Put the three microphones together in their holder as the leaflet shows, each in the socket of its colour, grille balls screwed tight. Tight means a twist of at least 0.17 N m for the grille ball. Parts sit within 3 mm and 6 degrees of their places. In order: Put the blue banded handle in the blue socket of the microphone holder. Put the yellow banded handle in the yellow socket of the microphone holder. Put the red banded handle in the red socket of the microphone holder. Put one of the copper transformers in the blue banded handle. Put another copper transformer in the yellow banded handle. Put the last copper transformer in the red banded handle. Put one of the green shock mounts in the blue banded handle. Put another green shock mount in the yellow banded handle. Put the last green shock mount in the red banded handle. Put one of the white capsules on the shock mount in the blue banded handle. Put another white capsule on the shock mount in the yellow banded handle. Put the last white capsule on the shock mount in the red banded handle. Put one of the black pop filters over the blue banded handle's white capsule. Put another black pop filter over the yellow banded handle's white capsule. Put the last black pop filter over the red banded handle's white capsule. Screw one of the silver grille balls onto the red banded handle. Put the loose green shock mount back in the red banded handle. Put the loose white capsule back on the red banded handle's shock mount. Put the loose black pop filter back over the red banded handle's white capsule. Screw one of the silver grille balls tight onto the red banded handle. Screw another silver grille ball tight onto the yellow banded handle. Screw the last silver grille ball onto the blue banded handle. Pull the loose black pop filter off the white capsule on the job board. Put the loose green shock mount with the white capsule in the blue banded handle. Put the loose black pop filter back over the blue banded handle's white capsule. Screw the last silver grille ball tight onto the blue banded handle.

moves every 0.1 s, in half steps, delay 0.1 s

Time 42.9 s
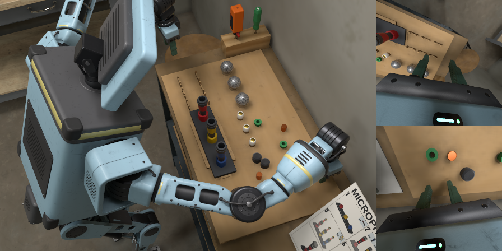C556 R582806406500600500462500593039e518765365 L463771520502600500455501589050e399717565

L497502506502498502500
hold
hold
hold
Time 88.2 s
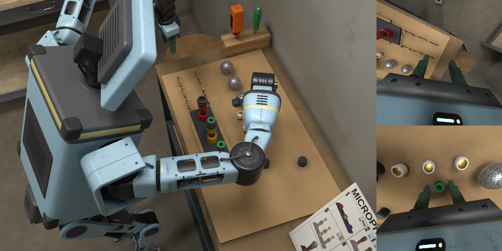C556 R540813464500600500463500593045e520755391 L463771522500600501454500589050e399717565

R500500500500500500460
R500500500500500500460
hold
R500498500
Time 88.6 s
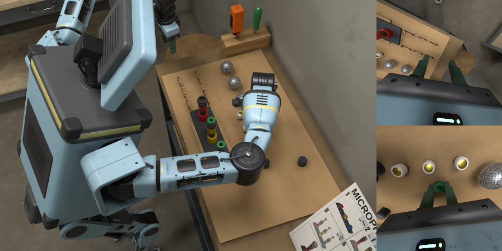C556 R540813464500600500463500593025e520755391 L463771522500600501454500589050e399717565

R500484500e502486500
R502468500e502478498
R500452500e502474498
R500442500
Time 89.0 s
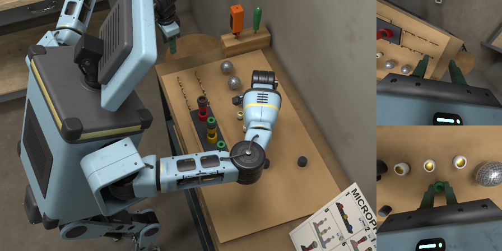C556 R541809464500600500463500593025e521752390 L463771522500600501454500589050e399717565

R500448500
R500460502
R500480502
R500494500
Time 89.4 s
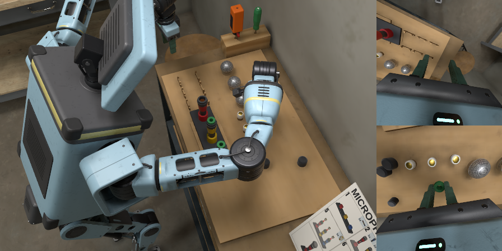C556 R540798465500600500463500593025e521748391 L463771522500600501454500589050e399717565

hold
hold
R478490504
R453478509
R428464515
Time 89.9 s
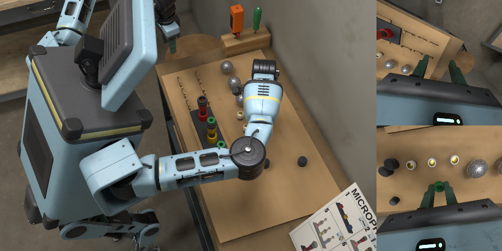C556 R537797465500600500463500593025e521747391 L463771522500600501454500589050e399717565

R412456517e497474510
R406454517e496472518
R406454517e494470521
R404456519
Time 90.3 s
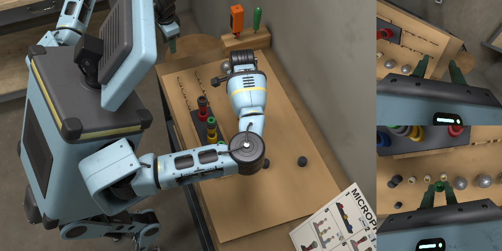C556 R518788469500600500463500593025e520741394 L463771522500600500454500589050e399717565

R406454519
R414466516500500502500
R430470513
R455484508
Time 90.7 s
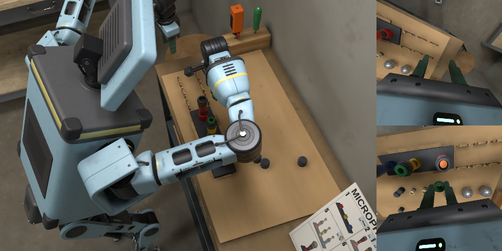C556 R499778473500600500462500593025e518736400 L463771522500600500454500589050e399717565

R480500504
hold
R500504500
hold
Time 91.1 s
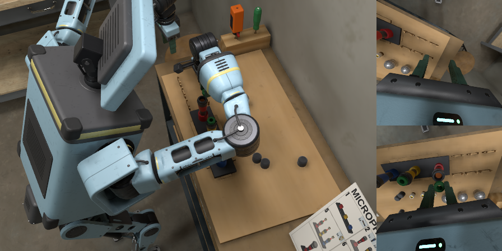C556 R495778473500600500462500593025e518736402 L463771522500600501454500589050e399717565

hold
hold
R492504497
R484508494
